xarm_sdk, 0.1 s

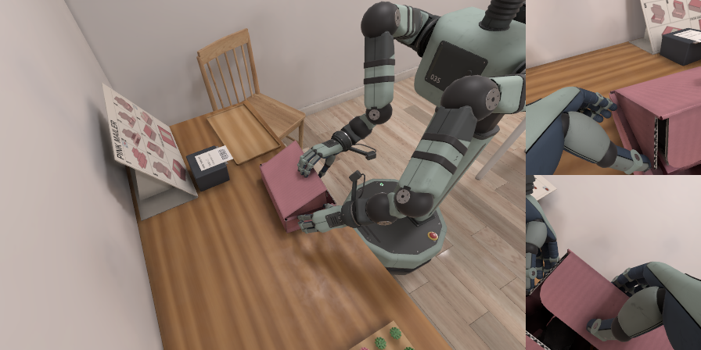R 586 21 923, 62 21 -76, 78 -6 62, 45, tips 13 12 105, 18 68 105, 4 72 105, -10 73 102. L 637 112 878, -4 -65 -76, -100 1 5, 69, tips 16 3 105, 18 -80 106, 3 -78 106, -11 -81 102. Base. Camera 900 433 1528, -23 -60 -76, -90 42 -6
right.set_servo_cartesian([586.2, 20.9, 923.0, 140.6, -11.7, 94.7])
right.set_gripper_position(473)
right.move_thumb(13.1, 12.2, 104.9)
right.move_index(17.6, 67.8, 105.4)
right.move_middle(3.5, 71.5, 105.3)
right.move_ring(-10.3, 73.0, 101.8)
left.set_servo_cartesian([636.5, 112.1, 878.4, 176.5, -40.2, -88.5])
left.set_gripper_position(726)
left.move_thumb(16.5, 2.6, 104.9)
left.move_index(17.7, -79.6, 106.2)
left.move_middle(3.1, -78.1, 105.6)
left.move_ring(-10.5, -81.0, 102.2)
base.move(0.0, 0.0, 0.0)

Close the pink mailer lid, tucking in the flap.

right.set_servo_cartesian([586.6, 21.1, 908.5, 132.8, -10.5, 96.3])
right.set_gripper_position(329)
right.move_thumb(12.9, 14.3, 104.9)
right.move_index(17.5, 66.9, 105.4)
right.move_middle(3.5, 72.0, 105.3)
right.move_ring(-10.3, 72.5, 101.8)
left.set_servo_cartesian([637.1, 108.5, 871.9, 177.1, -40.2, -88.7])
left.set_gripper_position(560)
left.move_thumb(13.1, -9.8, 105.8)
left.move_index(17.6, -75.9, 106.7)
left.move_middle(3.1, -77.5, 105.6)
left.move_ring(-10.5, -81.2, 102.2)
base.move(0.1, -0.1, 0.0)
